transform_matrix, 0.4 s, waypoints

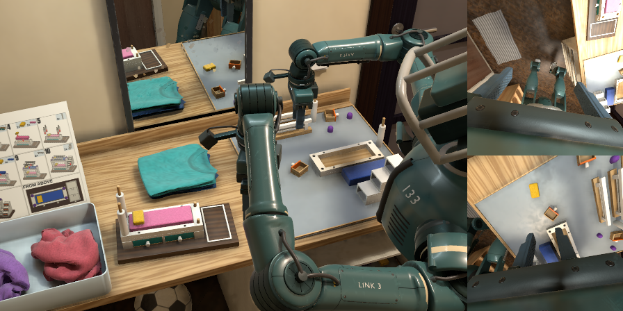R 377 -427 221, 0 1 -100, 31 -95 0, 36. L 406 95 435, 0 0 -100, 0 -100 0, 110. Base. Camera 272 871 1205, 17 -74 -65, -98 -21 -1
right matrix: 0.950 0.311 0.002 0.377 0.311 -0.950 0.005 -0.427 0.003 -0.004 -1.000 0.221; gripper: 0.036
left matrix: 1.000 0.001 0.000 0.406 0.001 -1.000 -0.001 0.095 0.000 0.001 -1.000 0.435; gripper: 0.110
base: 0.000 0.000 0.000

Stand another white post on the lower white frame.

right matrix: 0.992 -0.129 0.004 0.318 -0.129 -0.992 0.004 -0.473 0.004 -0.005 -1.000 0.211
left matrix: 1.000 0.001 0.000 0.406 0.001 -1.000 0.000 0.095 0.000 0.000 -1.000 0.435
